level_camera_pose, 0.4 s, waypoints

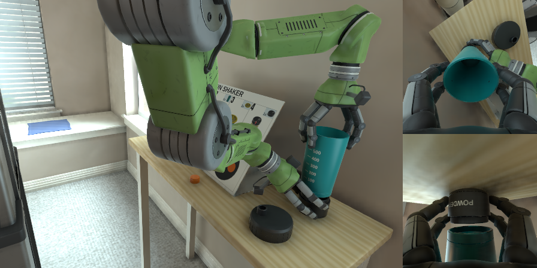R 314 390 585, 79 62 -6, 8 0 100, 69, tips 18 -44 147, 18 41 146, -18 40 147, -18 -43 146. L 317 219 585, 0 100 0, -100 0 -7, 74, tips 19 47 147, 18 -43 147, -18 -43 147, -18 47 147. Base. Camera 420, 2 35 94, 100 -5 0
R578597396579562494508500600069t500500500i500500500m500500500r500500500 L579555396500600500400500493074t500500500i500500500m500500500r500500500 B500500500

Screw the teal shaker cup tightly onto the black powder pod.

R578598396579562494508500600054t500512499i500477496m500477496r500527495 L579555396500600500400500493059t499492500i502517498m502518498r502478498
